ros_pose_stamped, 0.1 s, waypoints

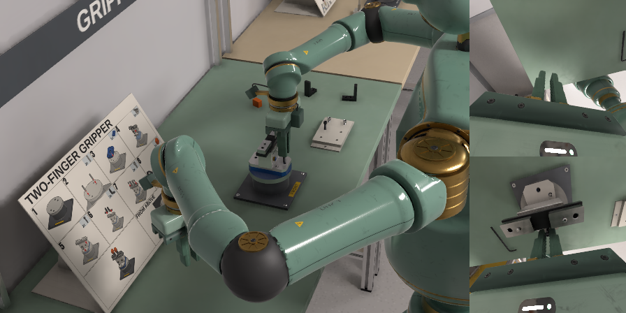R 439 -162 971, -1 1 -100, 2 -100 -1, 8. L 441 311 1050, 0 0 -100, -49 -87 0, 12. Base. Camera -51 1104 1923, 36 -73 -58, -91 -40 -6
right_pose: {position: {x: 0.4393, y: -0.1622, z: 0.9711}, orientation: {x: -1.000, y: -0.008, z: 0.005, w: 0.006}}
right_gripper: {position: 0.0083}
left_pose: {position: {x: 0.4414, y: 0.3109, z: 1.0496}, orientation: {x: -0.968, y: 0.252, z: 0.002, w: 0.002}}
left_gripper: {position: 0.0116}
base: {forward: 0.0000, left: 0.0000, turn_left: 0.000}

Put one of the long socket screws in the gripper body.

right_pose: {position: {x: 0.4396, y: -0.1623, z: 0.9679}, orientation: {x: -1.000, y: -0.008, z: 0.005, w: 0.006}}
right_gripper: {position: 0.0000}
left_pose: {position: {x: 0.4412, y: 0.3107, z: 1.0500}, orientation: {x: -0.968, y: 0.252, z: 0.001, w: 0.002}}
base: {forward: 0.0000, left: -0.0002, turn_left: 0.000}
